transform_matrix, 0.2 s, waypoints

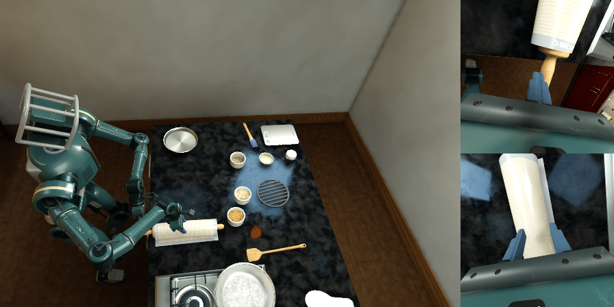R 537 -275 97, 30 0 -95, 0 -100 0, 45. L 344 -229 38, 10 -56 -82, 1 -82 57, 0. Base. Camera 555 -949 1452, 15 62 -77, 99 -14 8
right matrix: 0.953 0.004 0.304 0.537 0.005 -1.000 -0.002 -0.275 0.304 0.003 -0.953 0.097; gripper: 0.045
left matrix: 0.995 0.007 0.100 0.344 0.062 -0.824 -0.563 -0.229 0.078 0.567 -0.820 0.038; gripper: 0.000
base: 0.000 0.000 0.000

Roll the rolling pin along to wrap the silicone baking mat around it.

right matrix: 0.953 0.004 0.302 0.537 0.005 -1.000 -0.003 -0.238 0.302 0.004 -0.953 0.098
left matrix: 0.995 0.008 0.099 0.344 0.063 -0.824 -0.564 -0.229 0.078 0.567 -0.820 0.038
